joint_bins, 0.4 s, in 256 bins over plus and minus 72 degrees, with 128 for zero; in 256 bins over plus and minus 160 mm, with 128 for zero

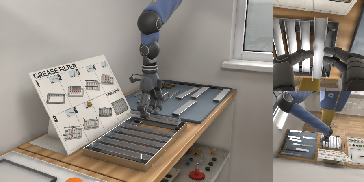R joints 102 16 -126 110 -56 0 -95, 654 -9 55, 0 -1 -100, 10 -100 1, 26, tips 0 -24 159, 15 24 160, -15 24 160. Torso joints 844. Base. Camera 55 973 488, 54 -80 -28, -83 -56 -1

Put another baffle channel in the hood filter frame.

127 127 127 127 129 128 128 19 128 128 128 128 128 128 128 128 128 129 128 128 128
